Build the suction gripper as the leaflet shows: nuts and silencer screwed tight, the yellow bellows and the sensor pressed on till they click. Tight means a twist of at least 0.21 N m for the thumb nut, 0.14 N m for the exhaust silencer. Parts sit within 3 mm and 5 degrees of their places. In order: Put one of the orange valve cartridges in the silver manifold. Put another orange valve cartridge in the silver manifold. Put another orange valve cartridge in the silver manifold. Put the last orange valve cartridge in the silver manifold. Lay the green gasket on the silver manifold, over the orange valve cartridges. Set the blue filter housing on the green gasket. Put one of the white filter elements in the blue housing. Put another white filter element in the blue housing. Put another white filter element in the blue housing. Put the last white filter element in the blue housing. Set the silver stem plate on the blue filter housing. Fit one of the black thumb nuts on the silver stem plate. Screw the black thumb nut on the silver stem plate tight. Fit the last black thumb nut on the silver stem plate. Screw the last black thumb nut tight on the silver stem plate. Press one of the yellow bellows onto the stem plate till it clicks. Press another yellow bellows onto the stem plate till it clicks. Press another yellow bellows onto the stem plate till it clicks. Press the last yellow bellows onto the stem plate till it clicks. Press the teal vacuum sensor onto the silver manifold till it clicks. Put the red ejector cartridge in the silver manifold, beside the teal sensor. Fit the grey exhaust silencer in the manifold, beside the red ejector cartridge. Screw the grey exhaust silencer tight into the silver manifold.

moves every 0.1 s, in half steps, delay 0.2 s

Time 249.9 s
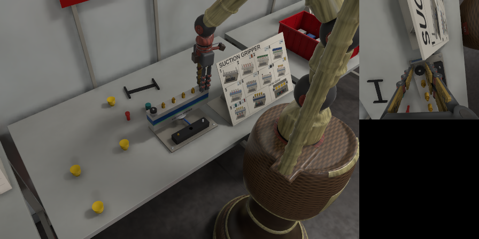C547 R519714509500600500558500418036e576570463

R501498499500386500500
R503496500500386500500
R503496500500384500500
R504496498500384500500
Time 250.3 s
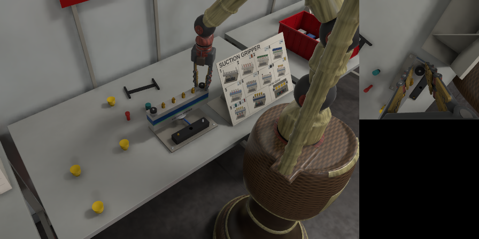C547 R518715509500600500599500487036e575570464

R504498498500388500500
R503498500500422500500
R503496500500466500500
R503496500
